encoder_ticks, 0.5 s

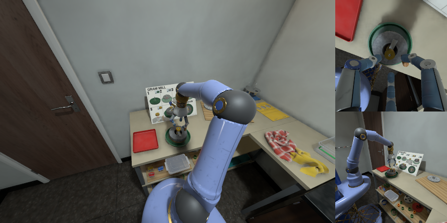R joints -111 -24 -125 102 -22 65 97, 447 -192 150, 0 0 -100, -25 -97 0, 52, tips 0 -33 147, 30 17 146, -30 17 146. Torso joints 488. Base. Camera 16 113 683, 69 -35 -64, -45 -89 0
790,1769,624,3205,1799,2792,3153,52,0,-33,147,30,17,146,-30,17,146,488,0,0,2048

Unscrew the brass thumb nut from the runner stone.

776,1737,615,3241,1761,2741,3402,47,0,-31,147,27,16,147,-28,16,147,488,0,0,2048
